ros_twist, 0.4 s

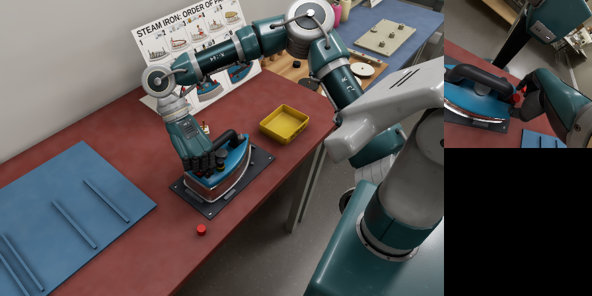R 440 -89 104, 0 1 -100, -96 28 0, 26, tips 15 18 124, 16 75 126, 7 43 74, -10 41 66, -21 39 59. Base. Camera 113 308 707, 38 -57 -72, -83 -56 0

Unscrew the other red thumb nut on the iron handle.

twist: {linear: {x: 0.005, y: 0.001, z: -0.004}, angular: {x: 0.00, y: 0.00, z: 0.00}}
gripper: {position: 0.026}
thumb: {thumb_x: 0.000, thumb_y: 0.000, thumb_z: 0.000}
index: {index_x: 0.000, index_y: 0.000, index_z: 0.000}
middle: {middle_x: 0.000, middle_y: 0.000, middle_z: 0.000}
ring: {ring_x: 0.000, ring_y: 0.000, ring_z: 0.000}
little: {little_x: 0.000, little_y: 0.000, little_z: 0.000}
cmd_vel: {linear: {x: 0.000, y: 0.000}, angular: {z: 0.000}}
